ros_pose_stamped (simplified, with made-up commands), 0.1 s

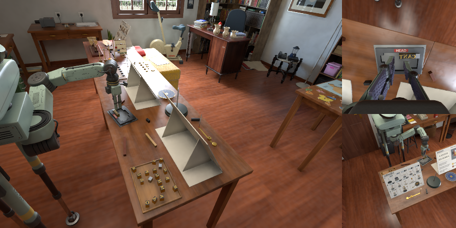R 576 278 102, 1 0 -100, -23 97 -1, 22. Base. Camera 457 -680 746, 37 71 -60, 90 -42 6
pose: {position: {x: 0.5760, y: 0.2777, z: 0.1018}, orientation: {x: -0.118, y: 0.993, z: -0.003, w: 0.004}}
gripper: {position: 0.0223}
base: {forward: 0.0000, left: 0.0000, turn_left: 0.000}

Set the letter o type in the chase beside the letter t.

pose: {position: {x: 0.5747, y: 0.2420, z: 0.1108}, orientation: {x: -0.101, y: 0.995, z: 0.000, w: 0.000}}
gripper: {position: 0.0226}
base: {forward: 0.0000, left: -0.0002, turn_left: 0.000}
